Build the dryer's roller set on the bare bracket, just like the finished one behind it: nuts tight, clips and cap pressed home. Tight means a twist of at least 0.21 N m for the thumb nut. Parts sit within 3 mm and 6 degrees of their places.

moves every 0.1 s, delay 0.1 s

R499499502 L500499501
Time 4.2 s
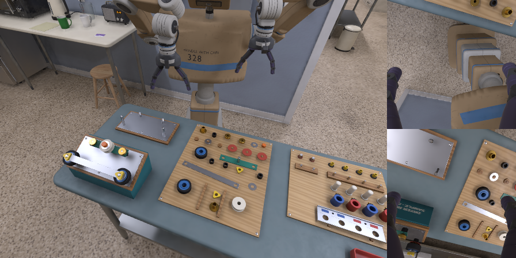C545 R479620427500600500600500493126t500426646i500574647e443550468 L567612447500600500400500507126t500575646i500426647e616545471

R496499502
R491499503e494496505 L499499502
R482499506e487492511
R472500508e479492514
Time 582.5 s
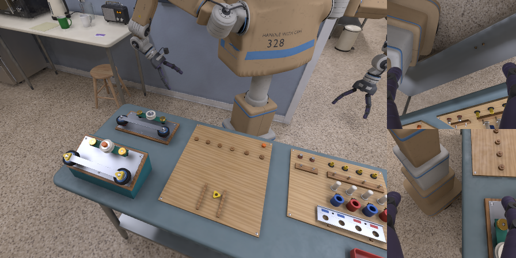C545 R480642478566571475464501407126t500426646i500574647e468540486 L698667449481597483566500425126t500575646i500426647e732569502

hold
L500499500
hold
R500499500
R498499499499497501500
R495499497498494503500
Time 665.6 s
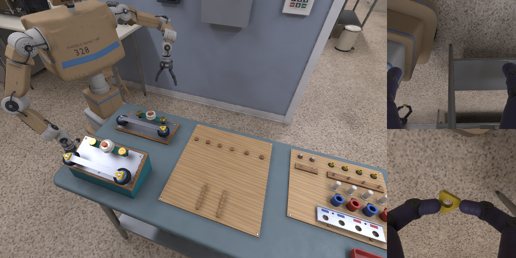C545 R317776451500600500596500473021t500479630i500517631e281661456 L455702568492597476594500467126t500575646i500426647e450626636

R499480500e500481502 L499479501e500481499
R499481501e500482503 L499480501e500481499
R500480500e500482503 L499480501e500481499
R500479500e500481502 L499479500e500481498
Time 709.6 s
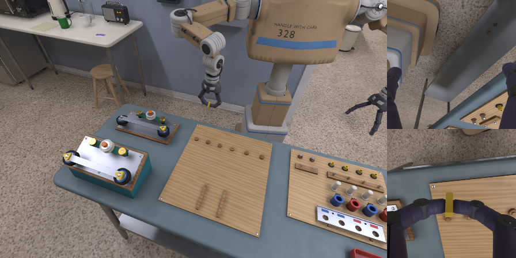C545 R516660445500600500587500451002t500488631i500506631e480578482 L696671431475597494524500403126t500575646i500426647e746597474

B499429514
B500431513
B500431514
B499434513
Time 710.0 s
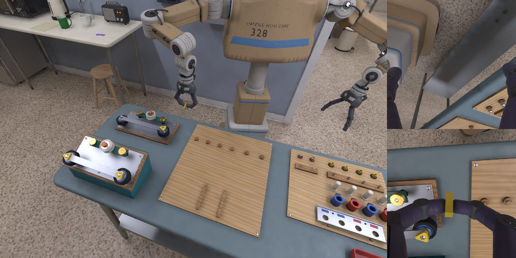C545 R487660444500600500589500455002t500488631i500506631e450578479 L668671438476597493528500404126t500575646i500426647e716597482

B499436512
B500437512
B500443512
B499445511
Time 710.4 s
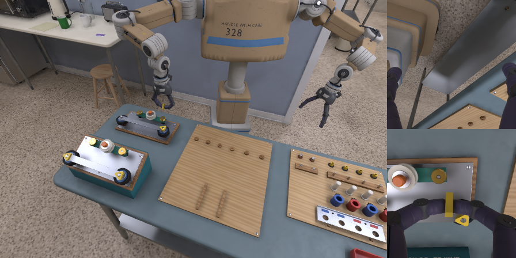C545 R459660441500600500591500459002t500488631i500506631e424578476 L640671443476597492532500405126t500575646i500426647e690597489

B499449510
B500453509
B500459508
B499465507
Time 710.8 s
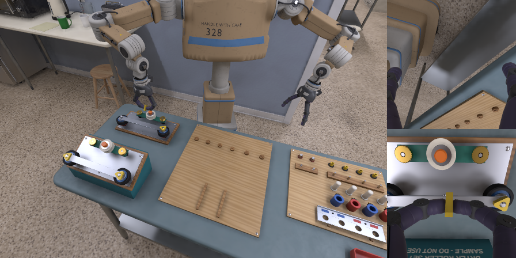C545 R443660439500600500592500462002t500488631i500506631e405578472 L623671446476597491535500406126t500575646i500426647e670597493

B499470506
B500475505
B500482504
B500488503
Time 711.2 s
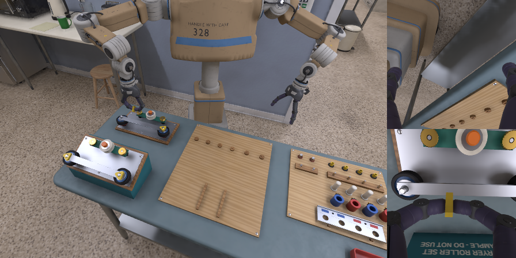C545 R431660437500600500593500463002t500488631i500506631e394578470 L611671447477597491536500407126t500575646i500426647e660597495

hold
hold
hold
hold
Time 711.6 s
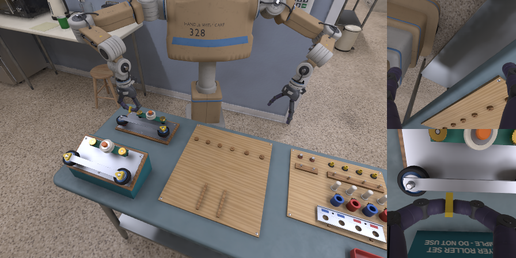C545 R430660437500600500593500464002t500488631i500506631e393578470 L611671447476597491537500407126t500575646i500426647e658597495

hold
R498500493
R498502485e507495489
R499506478500499500500e510492485
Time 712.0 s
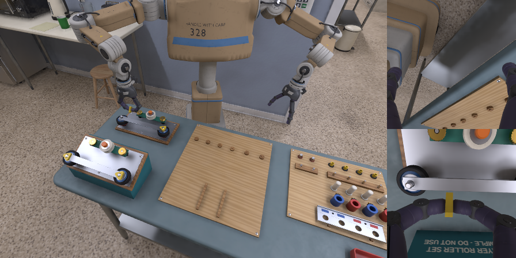C545 R430660435500600500593500463002t500488631i500506631e395577468 L611671448476597491537500407126t500575646i500426647e658597495

R498511474
R498518475
R499525479
R499532485
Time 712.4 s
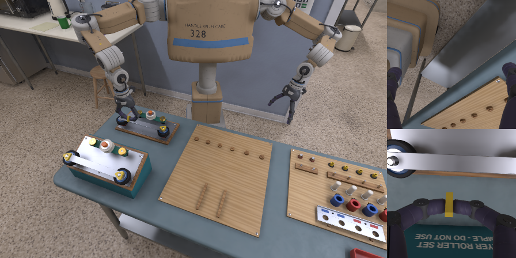C545 R429669422500600501593500464002t500488631i500506631e401579461 L611671447476597491537500407126t500575646i500426647e659598495

R499537491
R500536497e512516494
R500532501
R500526502
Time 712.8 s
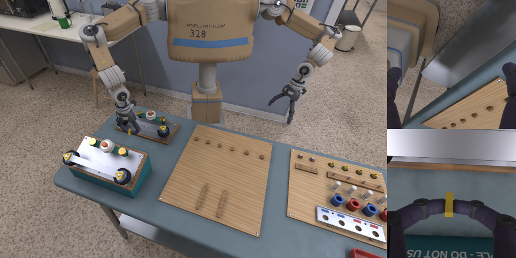C545 R429683419500600501593501464002t500488631i500506631e406586458 L611671447476597491537500407126t500575646i500426647e658597495

R500519502
R501509501
hold
hold
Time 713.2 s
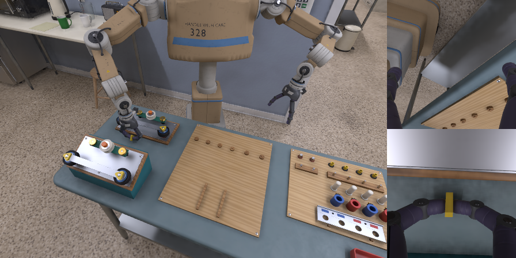C545 R429690419500600500593500464002t500488631i500506631e407589457 L611671447476597491537500407126t500575646i500426647e658597495

hold
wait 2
R499499503
hold
hold
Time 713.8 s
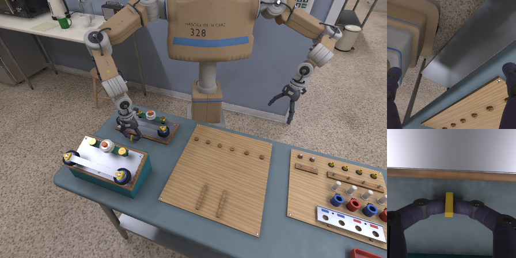C545 R429690420500600500593500464002t500488631i500506631e407589458 L611671447476597491537500407126t500575646i500426647e658597495

R500498501
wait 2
R500500501
R499502502
R499502502
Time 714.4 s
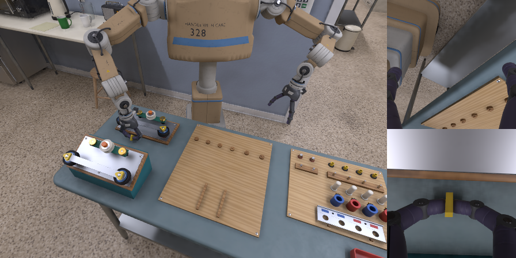C545 R429690420500600500593500464002t500488631i500506631e407590458 L611671447476597491537500407126t500575646i500426647e658597495

R499501501
R500501501
R500501502
R500501501
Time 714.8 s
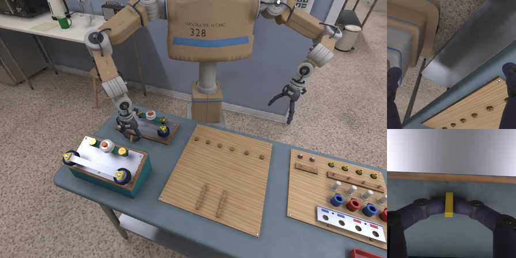C545 R429692420500600500593500464002t500488631i500506631e407590458 L611671447476597491537500407126t500575646i500426647e658597495

hold
R499500501
hold
hold
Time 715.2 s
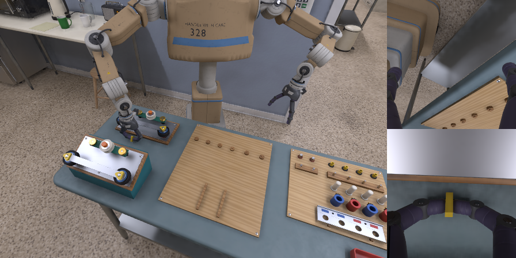C545 R429692420500600500593500464002t500488631i500506631e407590458 L611671447476597491537500407126t500575646i500426647e658597495

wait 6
Rt500502499i500497498
Rt500501500i500499500
Rt500498500i500502500
Rt500496500i500504500
Rt500492500i500511500
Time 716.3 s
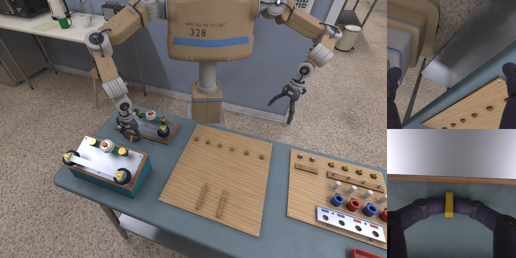C545 R429692420500600500593500464007t500485631i500508631e407590458 L611671447476597491537500407126t500575646i500426647e658597495

Rt500484501i500519500
Rt500489501
Rt500493500
hold
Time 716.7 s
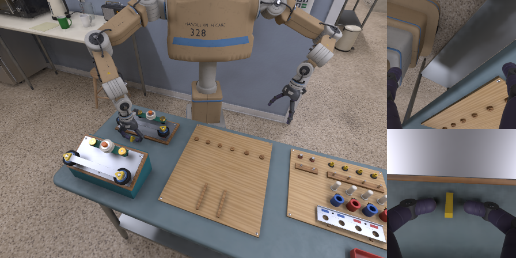C545 R429692420500600500593500464036t500473631i500525631e407590458 L611671447476597491537500407126t500575646i500426647e658597495

hold
Rt500501499
Rt500501499
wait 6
R498495502
R497491502
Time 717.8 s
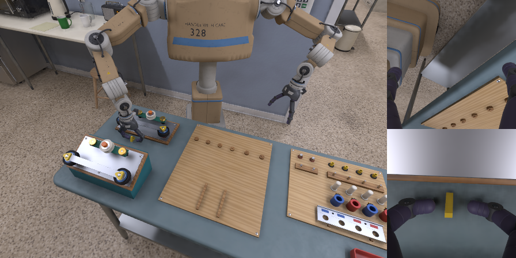C545 R428692420500600500593500464037t500473630i500526631e407590458 L611671447476597491537500407126t500575646i500426647e658597495

R494491503
R492494505
R491496505
R493498503
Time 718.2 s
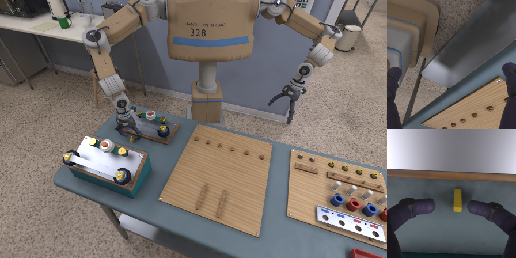C545 R425689421500600500593500464037t500473630i500526631e404588460 L611671448476597491537500407126t500575646i500426647e658597495

R495498503
R496499503
R497499502
R497499502
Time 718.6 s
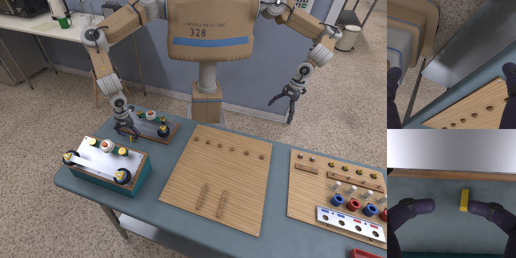C545 R424689422500600500593500464037t500473630i500526631e403588461 L611671447476597491537500407126t500575646i500426647e658597495

R497499502
R497499502
R496498503
R497498503
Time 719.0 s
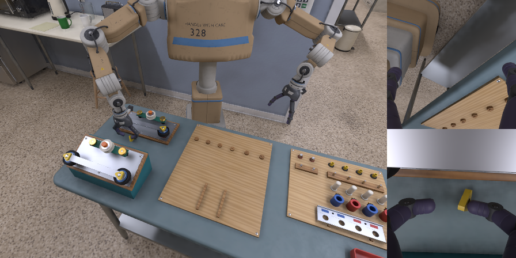C545 R422689422500600500593500464037t500473630i500526631e402588462 L611671447476597491537500407126t500575646i500426647e658597495

hold
R499499501
hold
hold
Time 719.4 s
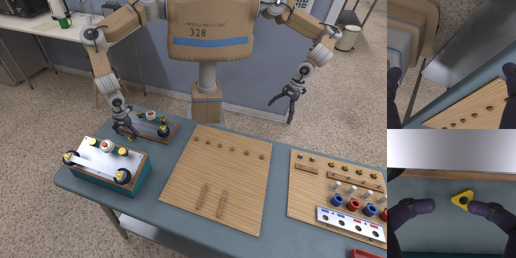C545 R422689422500600500593500464037t500473630i500526631e402588462 L611671447476597491537500407126t500575646i500426647e658597495

R504499500
R507499499500501500500
R507500499
R507501499
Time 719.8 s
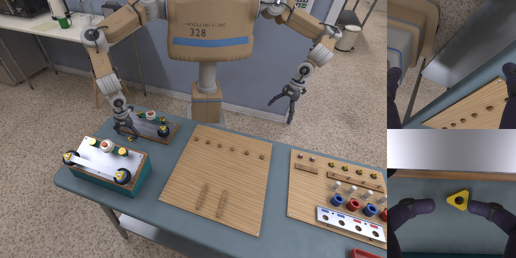C545 R424690422500600500593500464037t500473630i500526631e404588461 L611671447476597491537500407126t500575646i500426647e658597495

R504502500
R500503501
R499503501
R500501500
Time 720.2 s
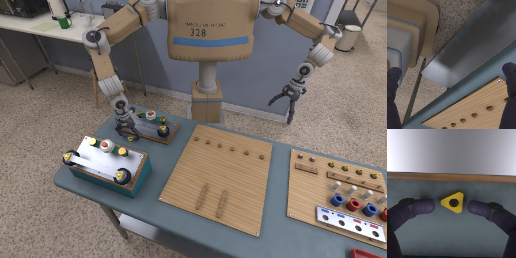C545 R425691421500600500593500463037t500473630i500526631e405590460 L611671447476597491537500407126t500575646i500426647e658597495

hold
R501499501
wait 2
Rt500505500i500495500
R499499501
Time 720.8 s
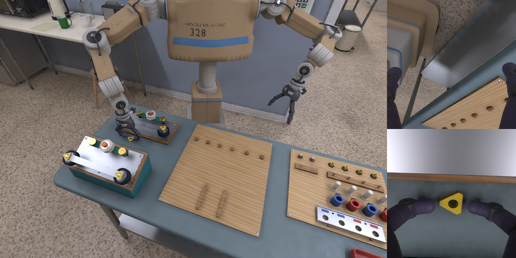C545 R425692421500600500593500464036t500473630i500526631e405590460 L611671447476597491537500407126t500575646i500426647e658597495

Ri500495500
Rt500502500i500495500
Rt500502500i500495500
Rt500502500i500495500
